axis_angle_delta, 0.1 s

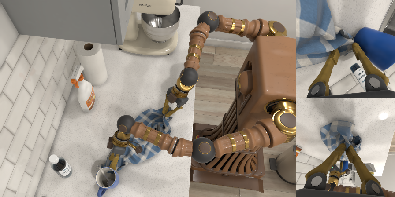R 476 171 84, 32 35 -88, -73 68 0, 3. L 677 408 29, 24 48 -84, -20 88 44, 38. Camera 487 723 1118, 7 -51 -86, -99 -14 0

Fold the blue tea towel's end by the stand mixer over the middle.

right position: 0.5 0.8 -0.3; rotation: -0.73 0.68 0.00 0.1; gripper: 0.6
left position: 0.1 0.1 -1.8; rotation: -0.28 0.78 -0.56 1.5; gripper: 4.6
